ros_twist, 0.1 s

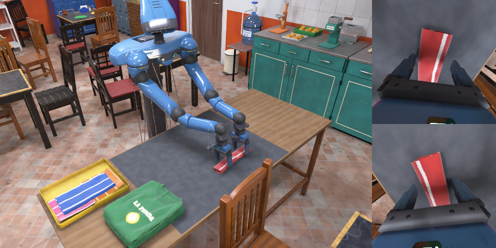R 747 -107 840, 16 0 -99, -99 0 -16, 88. L 747 54 840, 15 0 -99, 99 0 15, 88. Base. Camera 1590 -1090 1981, -64 53 -56, 66 75 -3

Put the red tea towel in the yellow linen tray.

right_twist: {linear: {x: -0.004, y: -0.001, z: 0.002}, angular: {x: 0.00, y: 0.00, z: 0.00}}
right_gripper: {position: 0.088}
left_twist: {linear: {x: 0.000, y: 0.000, z: 0.000}, angular: {x: 0.00, y: 0.00, z: 0.00}}
left_gripper: {position: 0.088}
cmd_vel: {linear: {x: 0.000, y: 0.000}, angular: {z: 0.00}}
